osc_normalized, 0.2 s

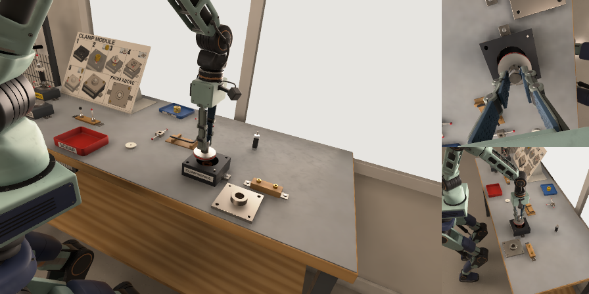R 435 -185 108, 0 0 -100, -99 -16 0, 23. Base. Camera -116 -554 468, 76 43 -49, 54 -83 11

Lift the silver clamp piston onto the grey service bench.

[-0.124, 0.164, 0.054, 0.000, 0.000, 0.000, 0.97, 0.000, 0.000, 0.000]
